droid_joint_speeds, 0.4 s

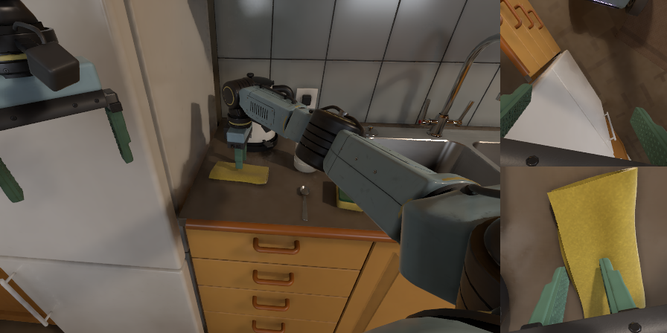R joints 74 36 -59 39 65 -93 -39, 587 -441 34, 0 0 -100, -61 79 0, 36. L joints 98 -1 -66 76 92 -115 79, 419 -52 272, 0 0 -100, 0 100 0, 110. Torso joints 280. Camera 88 -57 449, 63 -53 -57, -64 -76 0

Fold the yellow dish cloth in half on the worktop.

[0.16, 0.16, -0.06, 0.39, 0.13, -0.28, 0.23, 0.68, 0.00, 0.00, 0.00, 0.00, 0.00, 0.00, 0.00, 0.00, 0.000]
